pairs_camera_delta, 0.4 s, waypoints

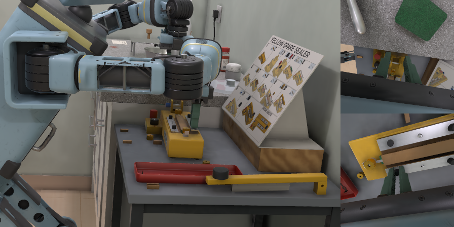R 71 27 1687, -9 96 25, -10 -26 96, 10. L 13 -146 1936, -9 97 25, 99 6 11, 29. Base. Camera 536, 9 -96 -25

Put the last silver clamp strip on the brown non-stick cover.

R: position x=-1 y=+8 z=+2 rotation rx=+0.1 ry=+0.0 rz=+0.0 grip=-10 | L: position x=+0 y=+0 z=+0
